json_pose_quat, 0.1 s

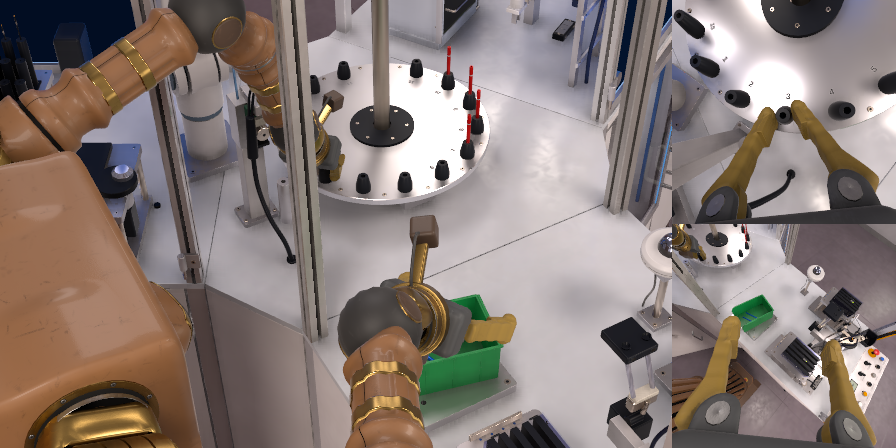R 420 -165 1324, 64 43 -64, 53 -85 -4, 100. L 553 426 1006, 38 39 -84, 72 -69 0, 19. Camera -6 -807 2189, 30 65 -69, 89 -46 -4
{"right": {"position": [0.420, -0.165, 1.324], "rotation": [0.133, -0.873, -0.244, -0.402], "gripper": 0.100}, "left": {"position": [0.553, 0.426, 1.006], "rotation": [0.111, -0.881, -0.377, -0.263], "gripper": 0.019}}

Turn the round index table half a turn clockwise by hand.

{"right": {"position": [0.421, -0.164, 1.324], "rotation": [0.132, -0.873, -0.244, -0.401]}, "left": {"position": [0.554, 0.431, 1.002], "rotation": [0.115, -0.880, -0.379, -0.263], "gripper": 0.013}}
